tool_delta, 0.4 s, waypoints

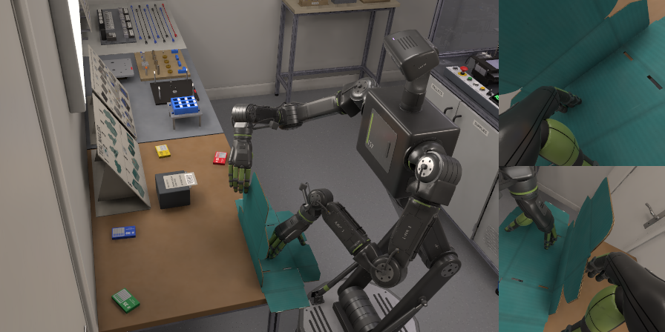R 29 1102 1399, 0 100 0, -5 0 -100, 91, tips 15 -6 124, 21 101 125, 4 100 125, -12 101 122, -28 100 105. L 171 1257 1244, 7 100 2, 96 -7 27, 96, tips 15 12 123, 21 -106 124, 5 -110 125, -13 -107 122, -28 -104 102. Base. Camera 1278, 2 60 80, 100 -4 0

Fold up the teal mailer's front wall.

R416518514505501532440t502546497i500475501m500486500r500493500l500495503 L499500505498500500500t500500500i500500500m499499500 B500500500
